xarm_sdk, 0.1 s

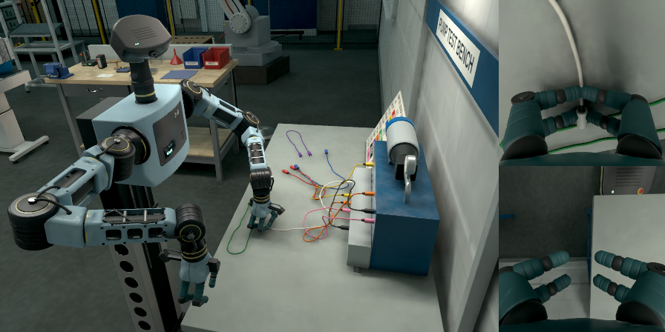R 345 -401 184, 0 0 -100, 1 100 0, 29, tips 19 -22 109, 19 23 109, -19 23 109, -19 -23 109. L 371 95 -8, 1 0 -100, -35 -94 0, 0, tips 19 4 108, 19 -6 107, -19 -12 108, -19 12 108. Base. Camera 673 -991 917, -26 83 -50, 96 26 -6
right.set_servo_cartesian([344.8, -400.7, 184.1, -180.0, 0.1, 179.4])
right.set_gripper_position(220)
right.move_thumb(18.6, -22.5, 109.4)
right.move_index(18.6, 22.7, 109.0)
right.move_middle(-18.6, 22.7, 108.9)
right.move_ring(-18.6, -22.7, 109.3)
left.set_servo_cartesian([371.1, 95.3, -7.6, 179.9, -0.4, -20.5])
left.set_gripper_position(0)
left.move_thumb(18.6, 4.2, 107.6)
left.move_index(18.6, -5.7, 107.3)
left.move_middle(-18.6, -11.6, 107.6)
left.move_ring(-18.6, 12.0, 107.8)
base.move(0.0, 0.0, 0.0)

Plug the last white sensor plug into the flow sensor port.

right.set_servo_cartesian([344.8, -400.7, 184.0, -179.9, 0.0, 179.4])
right.set_gripper_position(223)
right.move_thumb(18.6, -22.3, 108.7)
right.move_index(18.6, 22.8, 109.2)
right.move_middle(-18.6, 22.9, 109.1)
right.move_ring(-18.6, -22.6, 109.4)
left.set_servo_cartesian([375.5, 99.5, 27.0, 179.8, -0.5, -20.5])
left.move_thumb(18.6, -7.8, 96.6)
left.move_index(18.6, 12.6, 89.6)
left.move_middle(-18.6, 8.1, 89.1)
left.move_ring(-18.6, -8.0, 89.2)
base.move(0.1, 0.1, 0.0)
